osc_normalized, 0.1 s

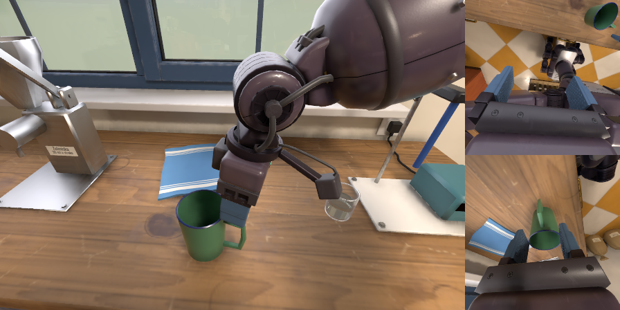R 492 11 1038, 3 14 -99, -96 27 1, 55. L 397 323 1309, 0 0 -100, 0 -100 0, 94. Head 4 34. Camera 260 6 1282, 82 6 -56, 7 -100 0

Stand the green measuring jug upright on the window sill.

[0.006, 0.004, -0.026, 0.000, 0.000, 0.000, -0.17, 0.000, 0.000, 0.000, 0.000, 0.000, 0.000, -1.00, 0.000, 0.000]
